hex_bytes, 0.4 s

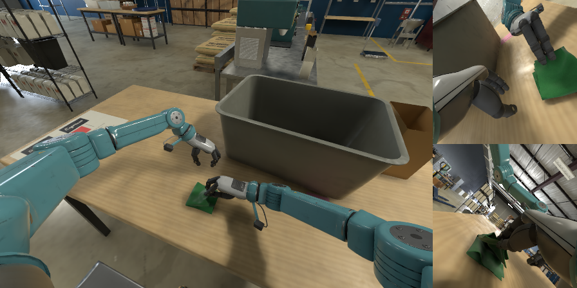R -25 527 340, -67 71 23, -67 -71 23, 0, tips 15 39 126, 22 50 126, 4 49 126. L -42 521 467, 0 100 0, -100 0 2, 38, tips 15 -20 124, 21 -73 125, 4 -74 125. Head 22 42. Camera 582, 0 67 74, 100 0 0

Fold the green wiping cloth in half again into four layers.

80078580F800800800FFF8008008008008008008008008008117BA84C7FB8087C79A0800800800800800800800800800800800
